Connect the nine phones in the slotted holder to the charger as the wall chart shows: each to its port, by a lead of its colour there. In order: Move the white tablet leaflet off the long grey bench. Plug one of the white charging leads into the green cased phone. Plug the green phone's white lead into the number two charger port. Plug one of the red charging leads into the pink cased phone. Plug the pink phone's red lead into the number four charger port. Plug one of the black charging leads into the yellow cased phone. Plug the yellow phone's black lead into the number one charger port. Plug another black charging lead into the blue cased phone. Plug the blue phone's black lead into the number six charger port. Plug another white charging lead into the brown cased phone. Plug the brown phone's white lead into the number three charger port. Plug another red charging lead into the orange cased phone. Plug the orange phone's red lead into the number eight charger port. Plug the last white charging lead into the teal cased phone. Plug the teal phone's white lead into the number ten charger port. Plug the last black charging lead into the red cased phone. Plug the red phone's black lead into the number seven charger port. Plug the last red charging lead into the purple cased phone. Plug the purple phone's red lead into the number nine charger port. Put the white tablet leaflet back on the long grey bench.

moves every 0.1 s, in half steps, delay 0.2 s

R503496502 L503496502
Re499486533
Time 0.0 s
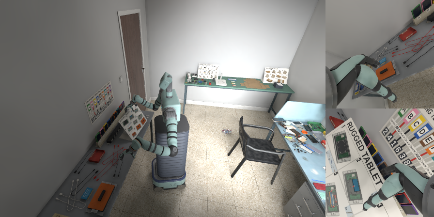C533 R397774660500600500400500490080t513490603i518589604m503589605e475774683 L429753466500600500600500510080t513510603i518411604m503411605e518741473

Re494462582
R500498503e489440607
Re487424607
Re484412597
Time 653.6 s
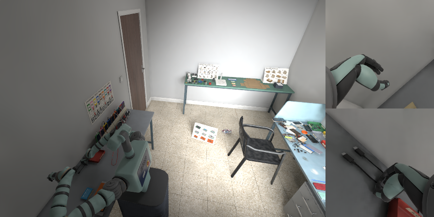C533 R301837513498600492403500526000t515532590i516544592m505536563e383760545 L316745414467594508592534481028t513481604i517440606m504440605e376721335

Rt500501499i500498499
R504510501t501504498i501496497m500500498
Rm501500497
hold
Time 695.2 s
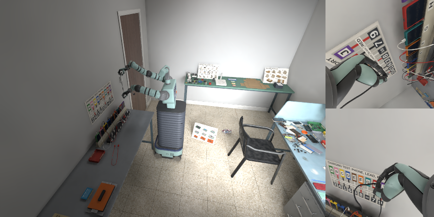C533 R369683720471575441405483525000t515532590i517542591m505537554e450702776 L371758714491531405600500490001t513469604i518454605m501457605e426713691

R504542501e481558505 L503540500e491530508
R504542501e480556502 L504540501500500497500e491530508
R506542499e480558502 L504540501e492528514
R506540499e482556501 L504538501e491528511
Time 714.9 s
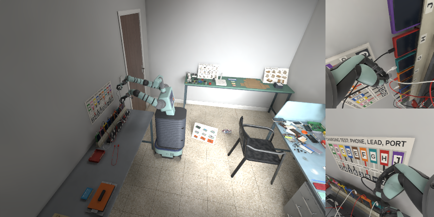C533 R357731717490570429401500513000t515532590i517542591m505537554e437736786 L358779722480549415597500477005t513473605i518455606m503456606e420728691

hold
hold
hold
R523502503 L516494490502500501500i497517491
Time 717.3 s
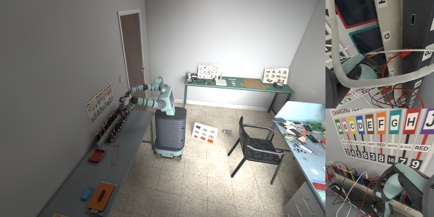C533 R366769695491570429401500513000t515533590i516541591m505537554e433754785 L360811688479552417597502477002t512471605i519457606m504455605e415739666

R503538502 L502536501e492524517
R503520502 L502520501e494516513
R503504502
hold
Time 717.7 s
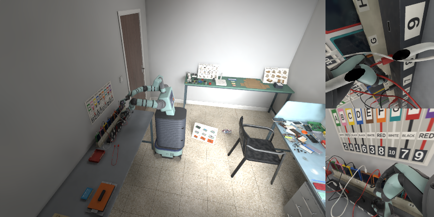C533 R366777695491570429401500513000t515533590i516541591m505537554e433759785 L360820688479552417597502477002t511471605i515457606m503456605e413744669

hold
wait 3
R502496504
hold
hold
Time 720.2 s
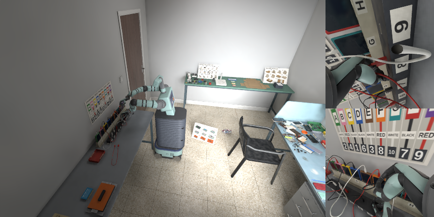C533 R366776695491570429401500513000t515533590i516541591m505537554e433758785 L360821688472552420596511474000t509462602i517469601m502450609e413746668

R506450502 L505446504
R508434503 L505432504497498495500
R506418505 L503418502496496492500
R505408504 L503408502495496493500e521450493
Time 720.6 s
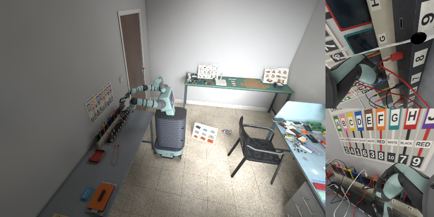C533 R366765695491570429401500513000t515533590i516541591m505537554e433752784 L361810688473551418596509474000t509462602i517469601m502450609e415738665

R506408505 L506406505493496492500e520452501
R510408513 L508406512493494492500e519456505
R513416528 L510416529495496493500e515462520
R518436555 L516436556
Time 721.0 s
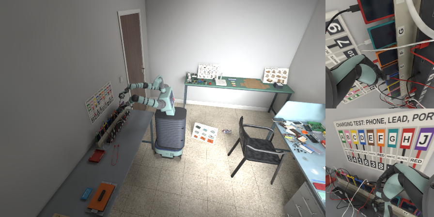C533 R367746696491570429401500513000t515533590i516541591m505537554e436742781 L361790689479549416597502477000t509462602i517469601m502450609e420727664

R520458577 L520458577
R515468584e501492572 L519468589
R500474574 L509474589
R465476547t501504499 L487482581
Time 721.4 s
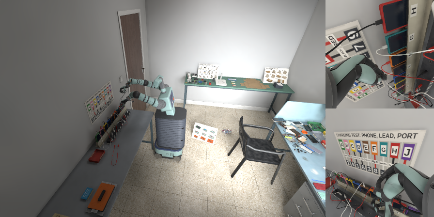C533 R370735711490570429401500513000t515533590i516541591m505537554e437737794 L365779704480549415597500478000t509462602i517469601m502450609e422721676

R441480520 L467490571
R443488504 L466496549500500500500
R462494500 L478498531
R484494500 L492498514
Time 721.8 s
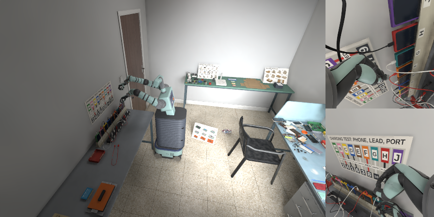C533 R360731717492570429401500512000t515533590i516542591m505537554e437736789 L360777720482549415598500479000t509462602i517469601m502450609e421726690

hold
hold
hold
R503500500
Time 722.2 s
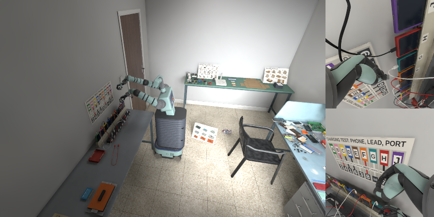C533 R357731717491570429401500512000t515533590i516542591m505537554e437735786 L358777722481549415598500478000t509462602i517469601m502450609e421727692

hold
R504500498 L501496498
R504500498
hold
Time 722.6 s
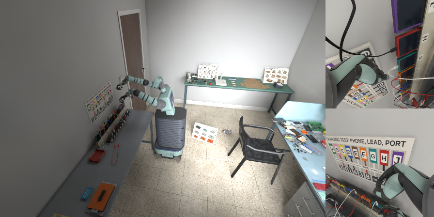C533 R357731717491570429401500513000t515533590i516542591m505537554e437735786 L358777722481549415598500478000t509462602i517469601m502450609e421727692

R504498501
L503498500
hold
Lt507476486i499509494m502519490
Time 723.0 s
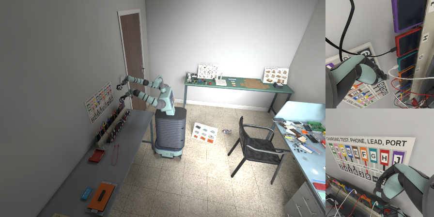C533 R357731717491570429401500513000t515533590i516542591m505537554e437735786 L358777722481549415598500478000t509462602i517469601m502450609e421727692

Lt505491495i501496501m501509494
Lt504511501i501479505m501494498
Lt504519502i501474504m501493496
Lt503519503i501481503m501491497
Li500485501m501493498
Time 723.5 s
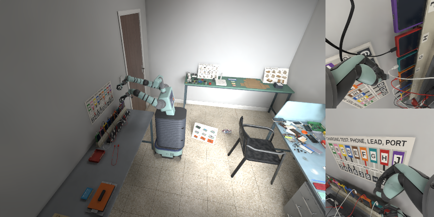C533 R357731717491570429401500513000t515533590i516542591m505537554e437735786 L358777722481549415598500478000t510464602i518460603m503446607e421727692

Li500494500m500497500
Lm500500501
hold
hold
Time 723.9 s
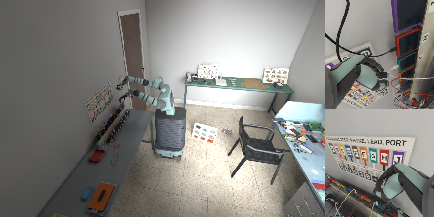C533 R357731717491570429401500513000t515533590i516542591m505537554e437735786 L358777722481549415598500478028t512481605i518441605m503439605e421727692

hold
hold
hold
hold
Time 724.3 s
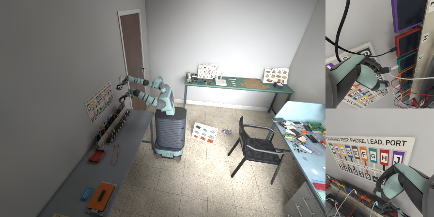C533 R357731717491570429401500513000t515533590i516542591m505537554e437735786 L358777722481549415598500478029t512481605i518440605m503440605e421727692

L503492505
L505484519
L508474529
L509464530
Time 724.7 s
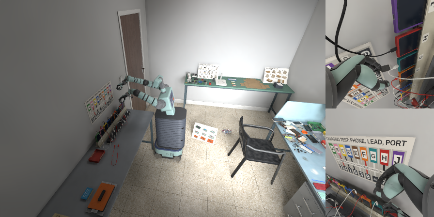C533 R357731717491570429401500513000t515533590i516542591m505537554e437735786 L358777723481549415598500478029t512481605i518440605m503440605e421727693

L510458523
L509454515
L506462505
L504480501
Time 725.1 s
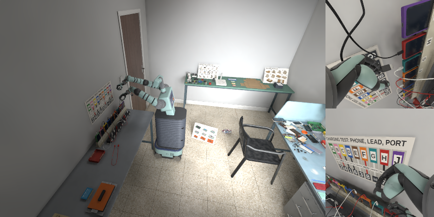C533 R357731717491570429401500513000t515533590i516542591m505537554e437735786 L359769728481549415598500478029t512481605i518440605m503440605e423724697

L503492500
hold
hold
hold
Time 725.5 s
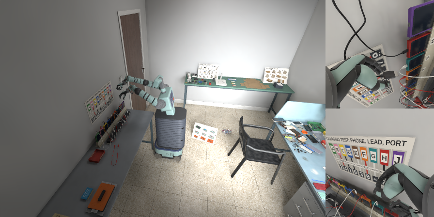C533 R357731717491570429401500513000t515533590i516542591m505537554e437735786 L360766729481549415598500478029t512481605i518440605m503440605e424723697

hold
L506496499
hold
hold
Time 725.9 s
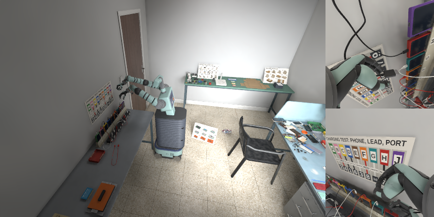C533 R357731717491570429401500513000t515533590i516542591m505537554e437735786 L360766729481549415598500478029t512481605i518440605m503440605e424723697

hold
hold
hold
L503496500
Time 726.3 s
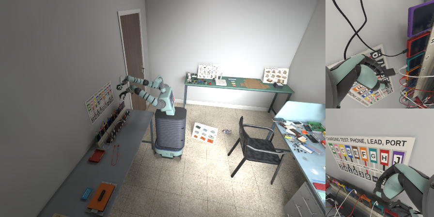C533 R357731717491570429401500513000t515533590i516542591m505537554e437735786 L360766729481549415598500478029t512481605i518440605m503440605e424723697

hold
hold
hold
R510500500503492502500t500503499i500498499 L519502489500498500500
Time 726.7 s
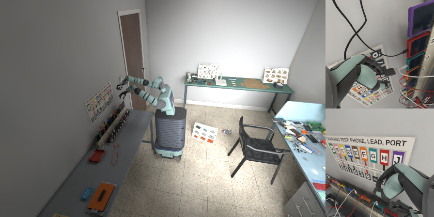C533 R357731717491570429401500513000t515533590i516542591m505537554e437735786 L360765729481549415598500478029t512481605i518440605m503440605e424723697

R517504501508482506500t500498500i500504500m500500502 L535506482
R522506502509478507500t500491501i499512501m500499506 L544508476500498500500
R523506500510476510500t500488500i498515500m500500504 L547510473500496500500
R523508500510474510500m500500505 L548512472500494500500
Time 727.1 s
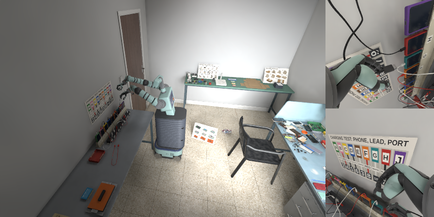C533 R359732717494572431400497506000t514533590i516543591m505537555e437736787 L363767727481548415598500479029t512481605i518440605m503440605e425721695

R522508502511474509500m500500504 L550512473
R522508502511474509500 L550510473501496498500
R523508500511474509500 L551510471501494498500
R523506500511474509500 L551512471500494500500
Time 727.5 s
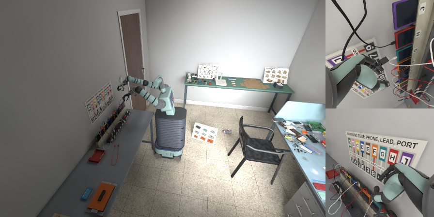C533 R364735717502578437402490484013t514521590i514557591m505536562e436740791 L375770720483549414598501481029t512481605i518440605m503440605e428714689

R523508500511474509500 L548510472500494500500
R523510500511474509500 L550510473
R523512500511474509500 L550510473498496499500
R526514500511474509500 L550510473500494500500
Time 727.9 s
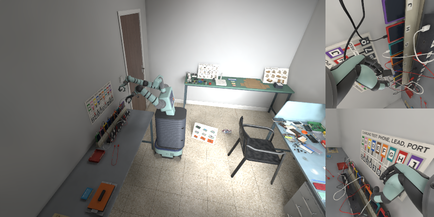C533 R368738718508583446408485464013t514521590i514558591m505536563e435742791 L385773713486549414599501484029t512481605i518440605m503440605e432708687

R527516501511472509500 L550508473501494498500e509490492
R527518501513470510500 L546506475
R526518500514468511500 L543506475500496500500
R527520498514466511500 L544504474500494500500
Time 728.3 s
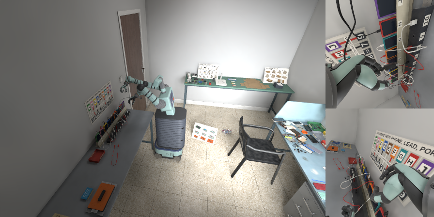C533 R373742718513589455419483444013t514521590i514558591m505536563e434745792 L396776707488549414599501487029t512481605i518440605m503440605e436705685

R528524500514464511500 L546504475e503496492
R528526500516464512500 L544504476498496499500e496502486
R528526500516466512500 L541504477498494499500e501498493
R530526501515466510500 L543504475e508492496
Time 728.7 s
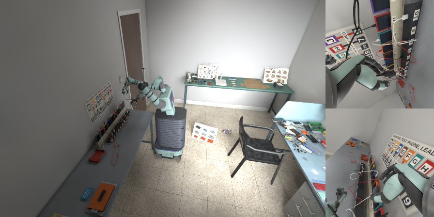C533 R379747718514594469438484423013t514521590i514558591m505536563e434747790 L405777701490549413599501489029t512481605i518440605m503440605e438702684

R530524501515466510500 L543502478500496500500e511490499
R528522500513470510500 L539502480
R523518500511476509500 L531500484500496500500
R514510501506486505500 L519498492
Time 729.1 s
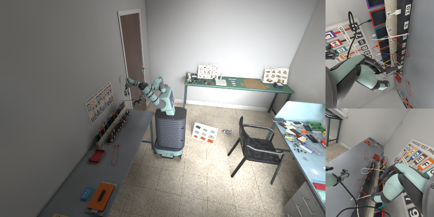C533 R384753718512598482459489410013t514521590i514558591m505536563e434749789 L413779696492549413600501491029t512481605i518440605m503440605e440700683

L507498498
hold
hold
hold
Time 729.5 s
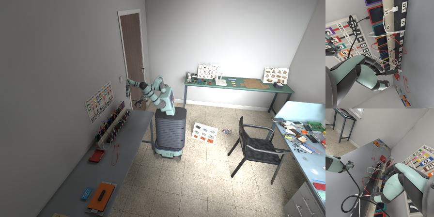C533 R386756718510599488470492405013t514521590i514558591m505536563e433751789 L417779694494549413600501493029t512481605i518440605m503440605e442699684

hold
R504494501
hold
hold
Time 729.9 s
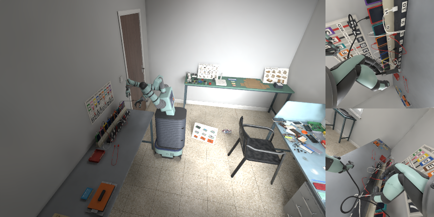C533 R386756718510599488470492405013t514521590i514558591m505536563e433751789 L417779694494549413600500493029t512481605i518440605m503440605e442699684

hold
R513510500500502487500t500501500i500499500
R525524497499506476500t500504499i500497499m500500498
R532534495499508469500t500501500i500499500m499500500
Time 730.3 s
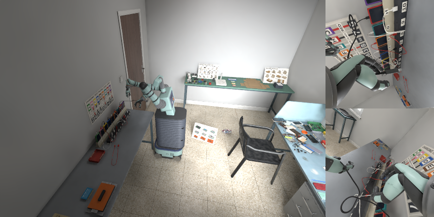C533 R387756718511599488469492405013t514521590i514558591m505536563e433751789 L417779694494549413600500493029t512481605i518440605m503440605e442699684

R534540496497508465500t500503499i500498499m500500499
R531538496498506468500t500499500i500500501m500500501
R525532497499504476500t500502500i500497500m500500499
R521526496t500498501i500501501m500500501
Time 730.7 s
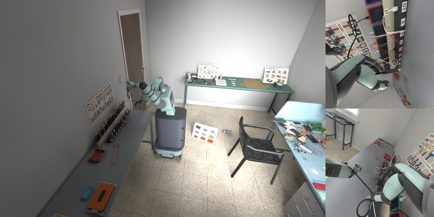C533 R394765717534593486463499407009t514524590i515556591m505536562e433758791 L417779694494549413600500493029t512481605i518440605m503440605e442699684

R518524497500500497500t500499500i500501500
R515522497t500499500i500501500 L504496501
R514520498
R508510499
